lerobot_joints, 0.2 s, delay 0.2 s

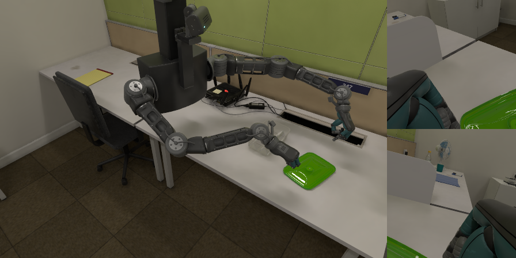R joints 61 -3 -65 69 18 -57 68, 646 196 138, 19 39 -90, 96 10 25, 0, tips 21 45 80, 17 48 124, 6 44 74, -10 41 66. L joints 87 59 -95 51 -55 57 164, 654 491 138, -11 -39 -91, -99 9 8, 0, tips 21 -44 80, 17 -48 125, 6 -43 75, -10 -40 66. Torso joints 252. Base. Camera 1059 -586 955, -67 43 -61, 56 83 -4
{"right_j1.pos": 60.9, "right_j2.pos": -3.4, "right_j3.pos": -64.8, "right_j4.pos": 69.4, "right_j5.pos": 18.4, "right_j6.pos": -57.1, "right_j7.pos": 68.1, "right_grip.pos": 0, "right_thumb_x.pos": 20.7, "right_thumb_y.pos": 44.5, "right_thumb_z.pos": 80.2, "right_index_x.pos": 17.3, "right_index_y.pos": 47.6, "right_index_z.pos": 124.5, "right_middle_x.pos": 6.0, "right_middle_y.pos": 43.5, "right_middle_z.pos": 74.4, "right_ring_x.pos": -10.0, "right_ring_y.pos": 40.7, "right_ring_z.pos": 65.9, "left_j1.pos": 86.8, "left_j2.pos": 59.0, "left_j3.pos": -95.4, "left_j4.pos": 51.0, "left_j5.pos": -54.8, "left_j6.pos": 57.1, "left_j7.pos": 163.8, "left_grip.pos": 0, "left_thumb_x.pos": 21.3, "left_thumb_y.pos": -44.2, "left_thumb_z.pos": 80.4, "left_index_x.pos": 17.1, "left_index_y.pos": -48.0, "left_index_z.pos": 124.6, "left_middle_x.pos": 5.8, "left_middle_y.pos": -43.4, "left_middle_z.pos": 74.9, "left_ring_x.pos": -10.0, "left_ring_y.pos": -40.4, "left_ring_z.pos": 66.0, "t1.pos": 252.4, "forward.pos": 0.0, "left.pos": 0.0, "turn_left.pos": 0.0}

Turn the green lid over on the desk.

{"right_j1.pos": 61.1, "right_j2.pos": -3.4, "right_j3.pos": -64.8, "right_j4.pos": 69.5, "right_j5.pos": 18.6, "right_j6.pos": -57.3, "right_j7.pos": 68.0, "right_grip.pos": 0, "right_thumb_x.pos": 20.7, "right_thumb_y.pos": 44.5, "right_thumb_z.pos": 80.1, "right_index_x.pos": 17.1, "right_index_y.pos": 48.3, "right_index_z.pos": 125.0, "right_middle_x.pos": 6.1, "right_middle_y.pos": 43.5, "right_middle_z.pos": 74.3, "right_ring_x.pos": -9.9, "right_ring_y.pos": 40.7, "right_ring_z.pos": 65.8, "left_j1.pos": 86.7, "left_j2.pos": 59.1, "left_j3.pos": -94.8, "left_j4.pos": 51.0, "left_j5.pos": -55.3, "left_j6.pos": 57.4, "left_j7.pos": 164.1, "left_grip.pos": 0, "left_thumb_x.pos": 21.3, "left_thumb_y.pos": -44.2, "left_thumb_z.pos": 80.3, "left_index_x.pos": 16.8, "left_index_y.pos": -48.0, "left_index_z.pos": 124.9, "left_middle_x.pos": 5.8, "left_middle_y.pos": -43.4, "left_middle_z.pos": 74.7, "left_ring_x.pos": -9.9, "left_ring_y.pos": -40.6, "left_ring_z.pos": 66.0, "t1.pos": 209.7, "forward.pos": 0.1, "left.pos": 0.0, "turn_left.pos": 0.0}
